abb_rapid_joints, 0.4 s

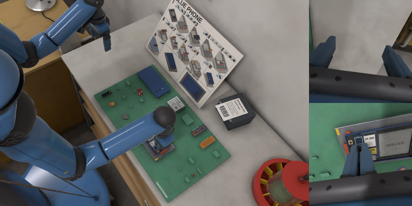R joints 12 3 101 0 -104 -8, 444 -291 48, 0 0 -100, 6 100 0, 8. L joints 0 16 99 0 -114 0, 520 215 132, 1 0 -100, 0 100 0, 94. Torso joints 780. Base. Camera 125 -563 1069, 35 36 -86, 78 -63 6
T_ROB_R: MoveAbsJ [11.7,2.9,100.5,-0.1,-103.6,-8.1], vmax, fine, tool0;
T_ROB_R: g_MoveTo 7.9;
T_ROB_L: MoveAbsJ [-0.1,15.6,99.3,-0.1,-114.2,0.0], vmax, fine, tool0;
T_ROB_L: g_MoveTo 94.0;
Set_torso [780.0];
Set_base [0.0,0.0,0.0];

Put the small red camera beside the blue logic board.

T_ROB_R: MoveAbsJ [11.7,2.7,99.8,-0.1,-102.7,-8.2], vmax, fine, tool0;
T_ROB_R: g_MoveTo 5.1;
Set_base [0.1,0.0,0.0];
